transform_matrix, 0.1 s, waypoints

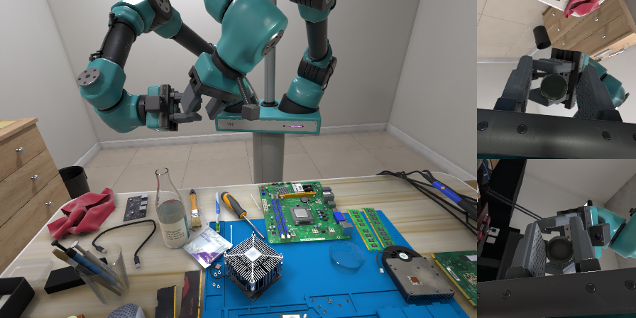R 699 -99 1041, -2 100 6, -55 -6 83, 30. L 732 -72 1053, -10 -65 -75, 69 -59 42, 50. Camera 1205 115 1205, -85 -20 -49, -20 98 -5
right matrix: -0.832 -0.555 -0.019 0.699 0.018 -0.060 0.998 -0.099 -0.555 0.830 0.060 1.041; gripper: 0.030
left matrix: 0.717 0.690 -0.097 0.732 0.480 -0.590 -0.649 -0.072 -0.505 0.419 -0.755 1.053; gripper: 0.050

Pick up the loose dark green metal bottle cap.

right matrix: -0.832 -0.554 -0.019 0.700 0.018 -0.060 0.998 -0.099 -0.554 0.830 0.060 1.041; gripper: 0.000
left matrix: 0.725 0.682 -0.097 0.729 0.480 -0.600 -0.639 -0.081 -0.494 0.417 -0.763 1.051
